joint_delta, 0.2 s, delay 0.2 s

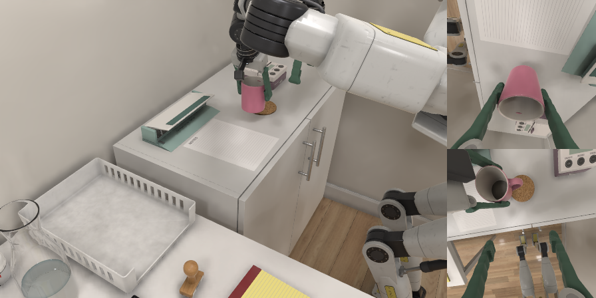R joints 163 -5 -106 91 -70 36 -173, 511 46 983, 0 0 -100, 0 -100 0, 124. L joints 144 23 -107 87 -61 24 72, 648 87 894, 0 -34 -94, 100 3 -1, 78. Torso joints 290. Camera 170 1057 1469, 42 -68 -60, -85 -52 0

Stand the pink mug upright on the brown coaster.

R498499499499501499500500 L483417503451519489539484 T501
